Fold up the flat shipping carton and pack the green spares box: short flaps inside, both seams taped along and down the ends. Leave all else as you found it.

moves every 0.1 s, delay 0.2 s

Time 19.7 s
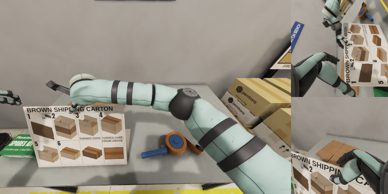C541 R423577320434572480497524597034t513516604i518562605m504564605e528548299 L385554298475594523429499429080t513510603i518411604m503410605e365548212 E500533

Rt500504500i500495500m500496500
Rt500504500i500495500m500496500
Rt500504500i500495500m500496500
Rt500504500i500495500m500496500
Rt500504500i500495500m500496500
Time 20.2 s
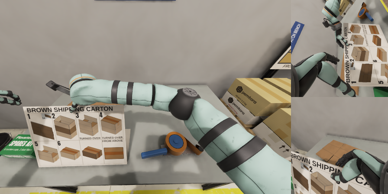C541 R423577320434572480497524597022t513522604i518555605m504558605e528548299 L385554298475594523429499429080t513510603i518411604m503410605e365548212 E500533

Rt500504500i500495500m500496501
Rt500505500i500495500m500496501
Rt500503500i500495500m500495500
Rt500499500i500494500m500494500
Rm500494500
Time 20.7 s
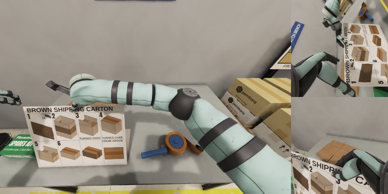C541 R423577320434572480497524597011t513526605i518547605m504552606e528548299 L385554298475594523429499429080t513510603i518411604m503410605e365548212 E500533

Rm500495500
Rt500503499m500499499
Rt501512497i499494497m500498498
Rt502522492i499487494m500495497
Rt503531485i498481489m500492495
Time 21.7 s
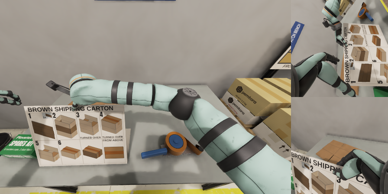C541 R423577320434572480497524597000t513531604i518541605m502540603e528548299 L385554298475594523429499429080t513510603i518411604m503410605e365548212 E500533

R501490499
R502481499
R502478498
R502478498
R502478499
R503479499
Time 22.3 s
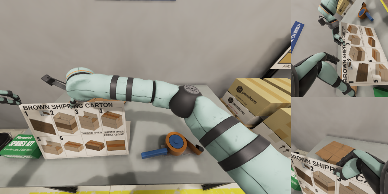C541 R423571320434572480497524597000t513531604i518540605m502541603e528545298 L385554298475594523429499429080t513510603i518411604m503410605e365548212 E500533

R503486499m502493495
hold
hold
hold
R509486507501501500500
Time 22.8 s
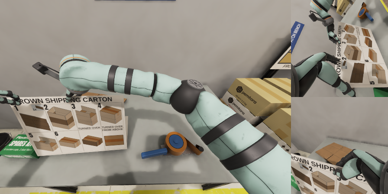C541 R424564320434572480497524597000t512531604i518540605m503542603e527541298 L385554298475594523429499429080t513510603i518411604m503410605e365548212 E500533

R517475515501502500500
R522472518500502500500
R525473518500503500500
R529477518500504501500
R533482518500504500500
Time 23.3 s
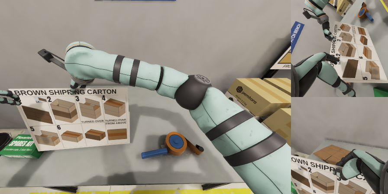C541 R430556326434572482499524597000t512531604i518540605m503542603e532537299 L386554298475594523429499429080t513510603i518411604m503410605e365548212 E500533

R540488518500504500500
R547492518500504500500
R551493518500504500500
R551494517500505500500
R551496517500505500500
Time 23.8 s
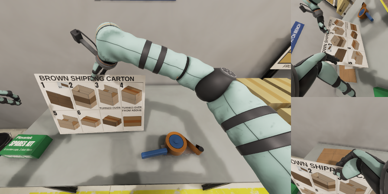C541 R449549337432572487507524597000t512531604i518540605m503543603e548535303 L385554298475594523429499429080t513510603i518411604m503410605e365548212 E500533

R551498519500504499500
R551498519499504499500
R552498518499505500500
R553498516500505500500t507528485i497480488m501490495
R554497514500505500500
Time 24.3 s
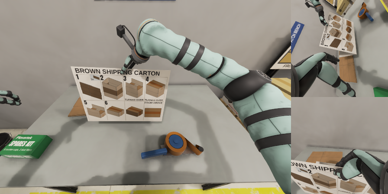C541 R477547348431572493516524596000t511531604i518539604m503543603e569537303 L385554298475594523429499429080t513510603i518411604m503410605e365548212 E500533

R553497512500506500500
R553497510500506500500
R553498507500505499500
R554499504500505499500
R554500501500506500500
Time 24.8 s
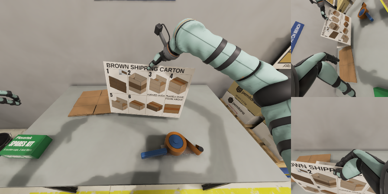C541 R506547356430572501526524594000t512531604i518539605m505543604e589539297 L385554298475594523429499429080t513510603i518411604m503410605e365548212 E500533

R555501500500506500500
R555500500500506500500
R555499501500506500500
R555499501499506500500t508528485m499490494
R555500501499506499500
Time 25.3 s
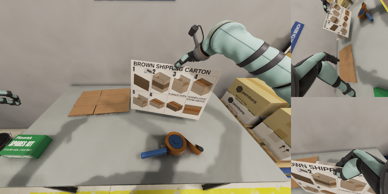C541 R535548359431572509536523590000t512531604i518539605m505543604e607541286 L385554298475594523429499429080t513510603i518411604m503410605e364548212 E500533

R553500501500506499500
R551501501500506500500
R547504503500506500500
R542508506500505500500
R537511507500504500500
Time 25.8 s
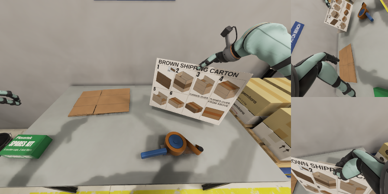C541 R565549360433572516546524585000t512531604i518540605m503542603e619541274 L385554298475594523429499429080t513510603i518411604m503410605e364548212 E500533

R534514508500504500500
R530516509500504500500
R526516508500503499500
R517515505
R508516502501501500500
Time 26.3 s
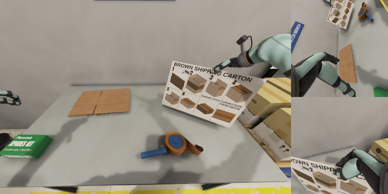C541 R586557365434572522553524581000t512531604i518540605m503542603e622544269 L385554298475594523429499429080t513510603i518411604m503410605e364548212 E500533

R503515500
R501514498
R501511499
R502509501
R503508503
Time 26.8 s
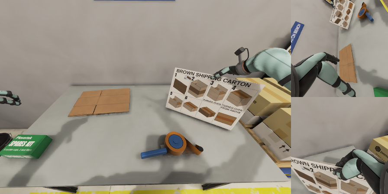C541 R591567367434572523554524581000t512531604i518540605m503542603e623549268 L385554298475594523429499429080t513510603i518411604m503410605e364548212 E500533

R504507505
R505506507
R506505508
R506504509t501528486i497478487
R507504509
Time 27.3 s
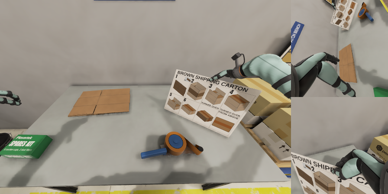C541 R593572370434572523554524581000t517531604i518540605m503540602e621552270 L385554298475594523429499429080t513510603i518411604m503410605e364548212 E500533

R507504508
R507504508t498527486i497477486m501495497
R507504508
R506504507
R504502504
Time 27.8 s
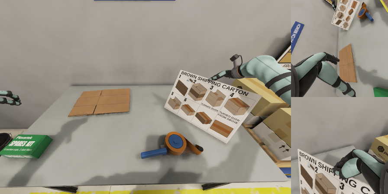C541 R596575376434572523554524581000t519532604i518541605m503538601e618554275 L385554298475594523429499429080t513510603i518411604m503410605e364548212 E500533

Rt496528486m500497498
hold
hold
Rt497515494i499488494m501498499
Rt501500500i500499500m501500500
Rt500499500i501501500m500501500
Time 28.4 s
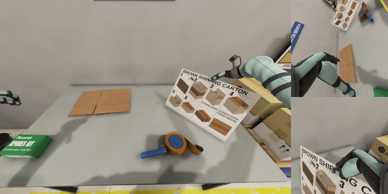C541 R598576378435572523554524581000t518532604i518541605m503538601e617555277 L385554298475594523429499429080t513510603i518411604m503410605e364548212 E500533

Rt500498500i501501500m500501500
Rt499498500i501504501m500502500
Rt499498499i500504500m500503500
Rt497492500i500515500m499512502
Rt495486500i501522498m499516502
Rt495483500i500522498m500518502
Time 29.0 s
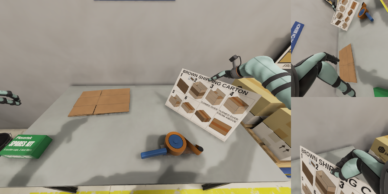C541 R598577378435572523554524581001t519528604i518543606m504541602e616555277 L385554298475594523429499429080t513510603i518411604m503410605e364548212 E500533

Rt497488500i500516499m500516502
Rt498494500m500512501
Rm500508501
hold
hold
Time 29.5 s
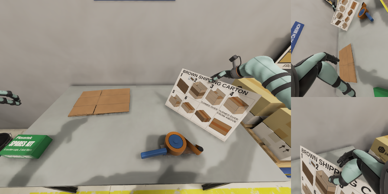C541 R598577378435572523554524581042t514511604i518567605m503564605e617555277 L385554298475594523429499429080t513510603i518411604m503410605e364548212 E500533

R504491500
R511477502
R512475503 Le499505503
R506487501 Le498513509
Le498517514
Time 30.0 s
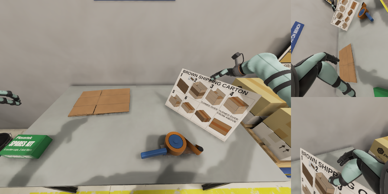C541 R600572379434572523554524581045t513510604i518568605m503568605e615553278 L385554298475594523429499429080t513510603i518411604m503410605e364548212 E500533

Le498517515
Le500518517
Le500519518
R501496498t500498500i500502500m500502500 Lt500498501i500502501m500502500e501517518
R503489498500499499500t500493500i500508500m500508500 L505501501t500495501i500505501m500505500
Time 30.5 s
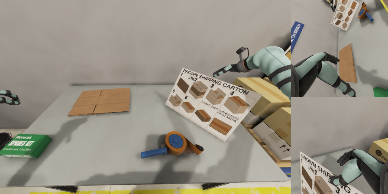C541 R602569379435572523554524581045t513510604i518568605m503568605e615551279 L385553298475594523429499429080t513510603i518411604m503410605e364557219 E500533

R505480499501496498500t500492500i500509500m500509500 L511504506
R498483495504492496500 L521510515t500497501m500501500e500499513
R487489490507488494500 L532515525500499500500t500492501i500503501m500502500e500496520
R480494487508485493500t500498500 L539518530t500499500i500501500
R478495485508483493500 L542519532t500496500i500503500e501485525
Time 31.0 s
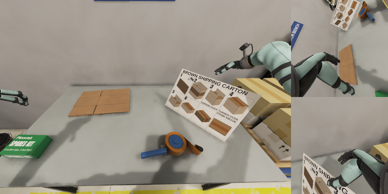C541 R602564379436574521550519585060t513504604i518576605m503576605e614549280 L390557302475594523429498429078t513506604i518416605m503415605e364562226 E500533

R477496483508482493500 L544521533502499499500t500493501i500506501m500503500e503485530
R477497483508483493500 L544522534t500502500i500499500m500501500e506486536
R476498483508483493500 L543522535e510497545
R476498484509482493500 L543522535501500499500e516517554
R475501483509481492500 L544523534e523529556
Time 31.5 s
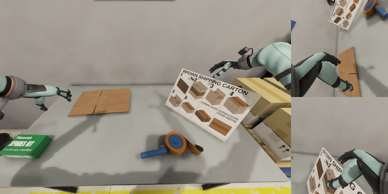C541 R591562370442580514523500597063t513502604i518577605m503577605e619552274 L413568320474594522431497427067t513499606i518421606m504417605e365552242 E500533

R474507481509480492500 L544525532502500499500e527532551
R473511480509480492500 L543526530502499499500e531532545
R472515480509480491500 L542528530
R471518480510479491500 L541529530
R470521479510478491500 L540531529501500499500
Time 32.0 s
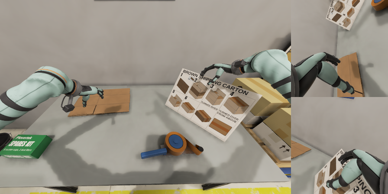C541 R577566361451587509486482597063t513502604i518577605m503577605e622557269 L436583339474594521432498426074t513504605i518417606m504417605e378564270 E500533

R469524479510478491500 L539533528501499499500
R468527479511478490500 L539534527
R468528478511477490500 L539534527
R469527478510477490500 L539533528501499500500
R468527478510478490500 L538534528
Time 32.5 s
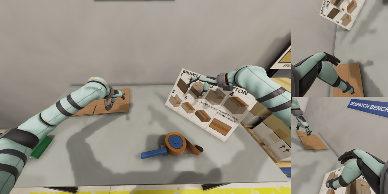C541 R562580351465593511445470578063t513502604i518577605m503577605e621567267 L458601356474594521433498426074t513504605i518417606m504417605e399578286 E500533

R469526478510479491500 L536533526
R479515486506486495500 L523520516502500499500
R492504494502495498500 L508506504
hold
hold
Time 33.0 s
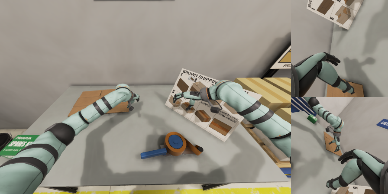C541 R547594341475596516416471546063t513502604i518577605m503577605e617577268 L477618370474594521434498425074t513504605i518417606m504417605e420584293 E500533

hold
hold
R499499500 L498500500
R498499500
hold
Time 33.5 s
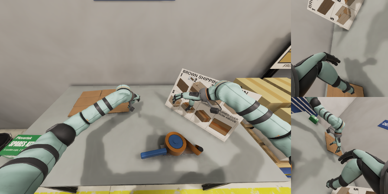C541 R547594341476596516416471546063t513502604i518577605m503577605e617577268 L477618370474594522434499425074t513504605i518417606m504417605e420585293 E500533

L498498499
hold
hold
B499503500
B497514501
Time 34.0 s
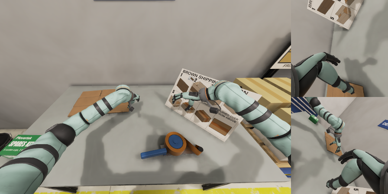C541 R547594341476596516416471546063t513502604i518577605m503577605e617577269 L477619370474594522434499425074t513504605i518417606m504417605e420585293 E500533

B493529502
B490541502
B489548503
R495497498 L497498498 B488550503
B489545503
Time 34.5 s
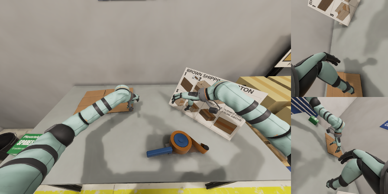C541 R545594341475596516416471546063t513502604i518577605m503577605e614577268 L475619370474594522434499425074t513504605i518417606m504417605e416585292 E500533

B492535502
B495521501
B499509501
B502511501
B505523501
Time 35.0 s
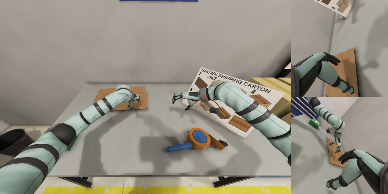C541 R547594341476596516416471546063t513502604i518577605m503577605e619577269 L478619371475594522434500425074t513504605i518417606m504417605e423585294 E500533

B508535501
B510546502
B511554502
B513558502
B513558502
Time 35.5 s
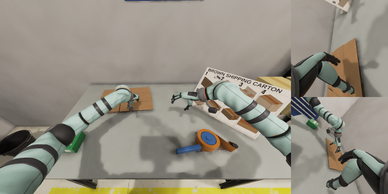C541 R545594341475596516416471546063t513502604i518577605m503577605e614577270 L475619371474594522434499425074t513504605i518417606m504417605e417585293 E500533

B512556502
B511551502
B509543502
B507532502
B505520501
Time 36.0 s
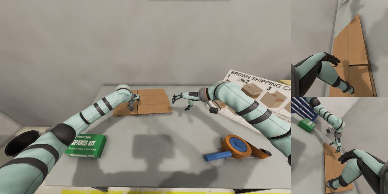C541 R547594341476596516416471546063t513502604i518577605m503577605e617577268 L477619370474594522434499425074t513504605i518417606m504417605e420585293 E500533

B502508500
hold
hold
hold
hold
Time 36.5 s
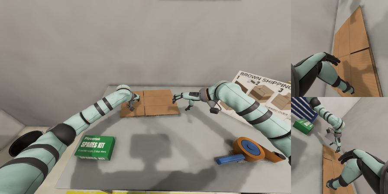C541 R547594341476596516416471546063t513502604i518577605m503577605e617577268 L477619370474594522434499425074t513504605i518417606m504417605e421585293 E500533

hold
hold
hold
L500500498
L499511498
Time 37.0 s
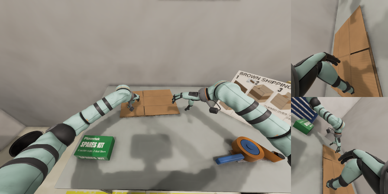C541 R547594341476596516416471546063t513502604i518577605m503577605e617577269 L477619370474594522434499425074t513504605i518417606m504417605e420585293 E500533

L499523498
L499527498
L499525497
L499518497
L499512498
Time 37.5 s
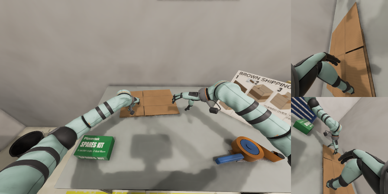C541 R546594341476596516416471546063t513502604i518577605m503577605e617577269 L477628370474594522434499425074t513504605i518417606m504417605e421588291 E500533

L499510499
L500508500
L499506500
hold
Li502500500
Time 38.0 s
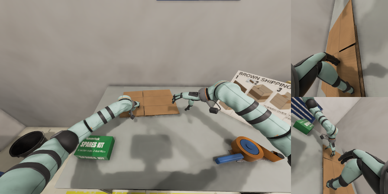C541 R546594341476596517416471546063t513502604i518577605m503577605e617577269 L477635370475594523434500425074t513504605i516417606m504417605e422592291 E500533

Li503499499
L498505499
L500504493
L502503485i504500500
L505502476
